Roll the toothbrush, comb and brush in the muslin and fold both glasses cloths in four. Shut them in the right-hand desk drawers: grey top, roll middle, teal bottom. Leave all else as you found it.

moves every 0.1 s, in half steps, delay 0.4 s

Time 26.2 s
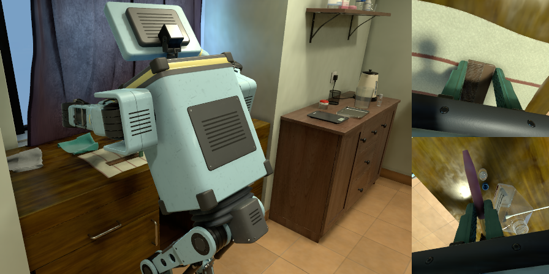C521 R461598656499600500455499589013e535565651 L426660599499600500573501431039e383592537

L500500500500500500514
L500500500500500500511
hold
hold
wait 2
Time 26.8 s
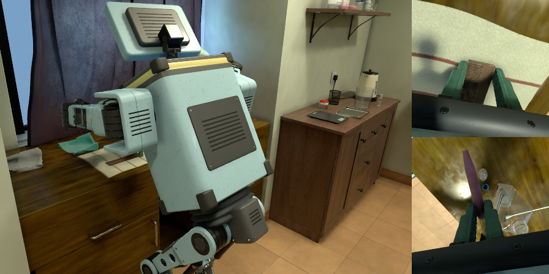C521 R461598656499600500455499589013e535565651 L426660599499600500573500431050e384592536

L500482498
L500462498
L498454498
L498460498
L498476500
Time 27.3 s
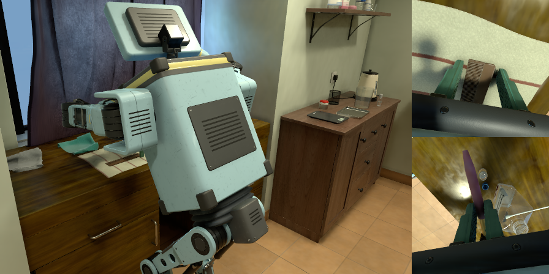C521 R461598656499600500455499589013e535565651 L426658599499600500573500431050e383591536

L498492500
hold
hold
R488512479500496500500 L484492473
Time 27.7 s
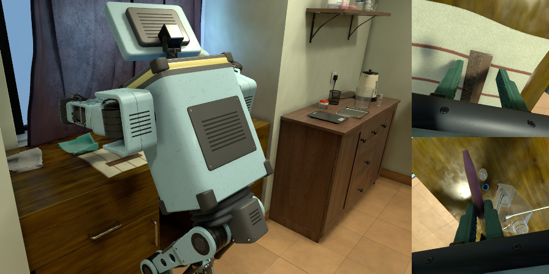C521 R461598656499600500455499589013e535565651 L426650599499600500573501431050e382587536

R478524456500490500500 L467486443
R471530445500488500500 L458482430e445484437
R471532447500488500500 L458480430e451482437
R472534449498488500500 L460480432e454486434
R473532447498488500500 L460480432e458486432
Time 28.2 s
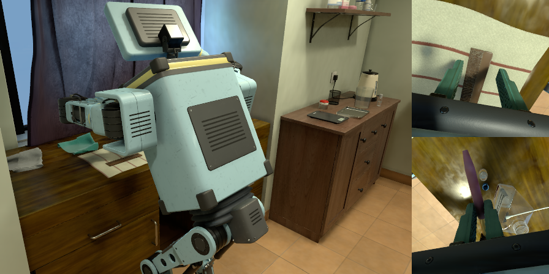C521 R460600653499600500453499588013e533566652 L424649595499600500573501431050e377587531

R471532447500490500500 L458480432e460484428
R468530449500488500500 L458480430e464484427
R470532449500488500500 L458482428e467488421
R473530447500488500500 L458480428e473486421
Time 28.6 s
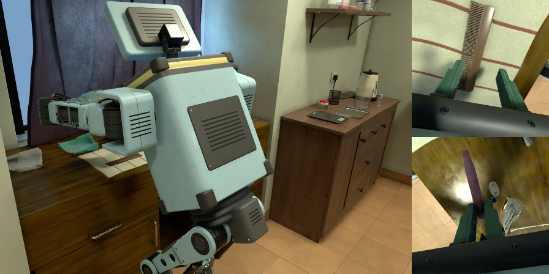C521 R453607642499600500445500584013e527568652 L415645580499600501573501431050e367583517

R473532447500490500500 L458480430e475486415
R473534447498490500500 L464482433e483490422
R469538447498492500500 L476486450e487490439
R465542447500494500500 L491490465
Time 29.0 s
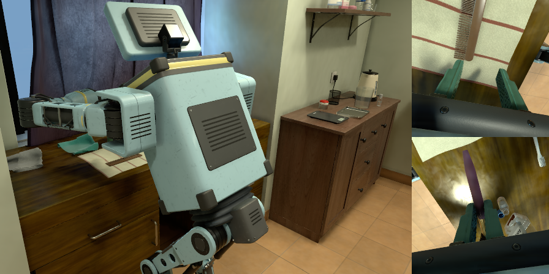C521 R447613631499600500438500579013e519570652 L406641565499600501573501431050e360580500

R461542444500496500500 L498492474
R459540442500496500500 L500494476
R459540440500496500500 L498494476
R459540442500496502500 L500494474
